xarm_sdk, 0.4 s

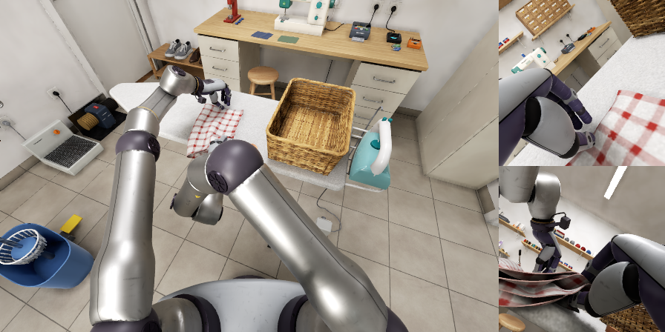R 545 91 908, 89 -14 -44, 43 -10 90, 0, tips 18 42 138, 23 60 139, 6 57 140, -12 53 134. L 784 102 903, 20 -21 -96, -67 68 -29, 12, tips 16 -37 137, 24 -66 138, 6 -66 138, -13 -67 134. Camera 44 -1 1436, 61 0 -79, -1 -100 0
right.set_servo_cartesian([544.8, 90.7, 907.6, 116.0, -2.0, 80.4])
right.set_gripper_position(0)
right.move_thumb(18.2, 42.1, 137.9)
right.move_index(23.1, 60.0, 139.3)
right.move_middle(5.5, 56.9, 140.3)
right.move_ring(-11.9, 52.7, 133.6)
left.set_servo_cartesian([784.4, 101.6, 903.3, -162.9, -0.3, -135.6])
left.set_gripper_position(98)
left.move_thumb(16.1, -37.2, 137.2)
left.move_index(23.7, -65.6, 138.2)
left.move_middle(5.5, -66.1, 138.0)
left.move_ring(-13.2, -66.5, 133.5)

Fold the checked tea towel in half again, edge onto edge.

right.set_servo_cartesian([546.8, 91.0, 907.9, 116.0, -2.0, 80.1])
right.move_thumb(22.5, 86.7, 113.4)
right.move_index(21.0, 32.1, 125.7)
right.move_middle(5.5, 39.2, 130.0)
right.move_ring(-12.4, 53.0, 133.6)
left.set_servo_cartesian([786.8, 99.0, 902.6, -162.9, -0.1, -135.8])
left.set_gripper_position(97)
left.move_thumb(17.1, -37.2, 136.3)
left.move_index(23.6, -65.6, 137.3)
left.move_middle(5.5, -66.3, 137.6)
left.move_ring(-13.1, -66.6, 133.5)
